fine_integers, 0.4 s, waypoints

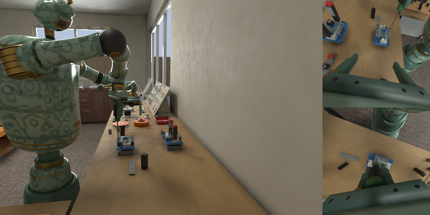R 340 4 990, -6 -3 -100, -57 82 1, 29. L 397 241 940, 0 -71 -71, -100 0 0, 100. Base. Camera 455 -958 1216, 11 97 -20, 99 -11 1
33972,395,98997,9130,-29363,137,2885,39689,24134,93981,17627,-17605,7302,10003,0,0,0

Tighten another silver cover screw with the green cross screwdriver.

33985,474,98876,-4887,-30379,-247,0,39709,24147,93996,17650,-17590,7348,10003,20,-14,-1
